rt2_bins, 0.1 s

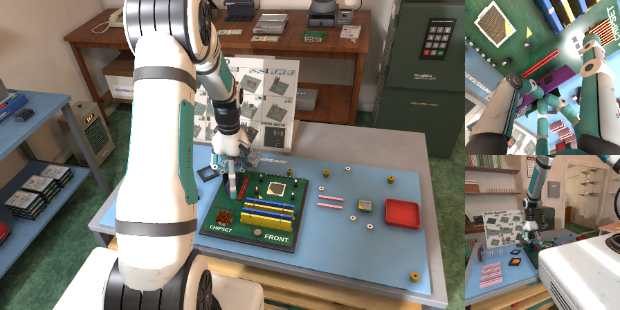R 580 89 85, -3 3 -100, 0 100 3, 6, tips 0 -11 132, 96 -31 142, 6 9 134, -7 9 133, -89 -29 145. Base. Camera -115 -197 792, 70 28 -65, 29 -95 -10

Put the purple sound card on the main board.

0 128 128 126 128 128 128 255 128 128 128 128 128 128 128 128 128 128 128 128 128 128 128 128 128 128
